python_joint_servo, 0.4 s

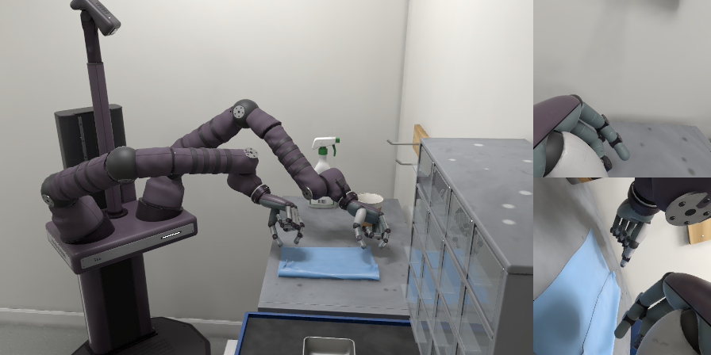R joints -20 70 50 74 59 -63 -135, 629 274 64, 56 -26 -79, 66 71 23, 16, tips 15 19 139, 15 65 140, 7 35 79, -9 32 70, -22 32 63. L joints 23 39 2 85 -37 -9 74, 796 453 58, 60 -50 -63, -64 -77 0, 17, tips 15 -18 140, 15 -66 140, 6 -35 80, -9 -33 70, -23 -32 62. Torso joints 504. Camera 1589 -551 726, -74 58 -34, 62 78 -2
right.servo_j([-0.352, 1.219, 0.870, 1.287, 1.022, -1.095, -2.359])
right.gripper.move(0.016)
right.move_thumb(0.015, 0.019, 0.139)
right.move_index(0.015, 0.065, 0.140)
right.move_middle(0.007, 0.035, 0.079)
right.move_ring(-0.009, 0.032, 0.070)
right.move_little(-0.022, 0.032, 0.063)
left.servo_j([0.404, 0.684, 0.029, 1.490, -0.642, -0.165, 1.291])
left.gripper.move(0.017)
left.move_thumb(0.015, -0.018, 0.140)
left.move_index(0.015, -0.066, 0.140)
left.move_middle(0.006, -0.035, 0.080)
left.move_ring(-0.009, -0.033, 0.070)
left.move_little(-0.023, -0.032, 0.062)
torso.move(0.504)

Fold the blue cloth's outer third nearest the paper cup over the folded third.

right.servo_j([-0.308, 1.248, 0.982, 1.189, 1.253, -1.046, -2.496])
right.gripper.move(0.017)
right.move_index(0.016, 0.065, 0.140)
right.move_middle(0.007, 0.035, 0.080)
left.servo_j([0.360, 0.642, 0.020, 1.421, -0.765, 0.170, 1.222])
left.gripper.move(0.018)
left.move_thumb(0.015, -0.018, 0.139)
left.move_ring(-0.009, -0.032, 0.070)
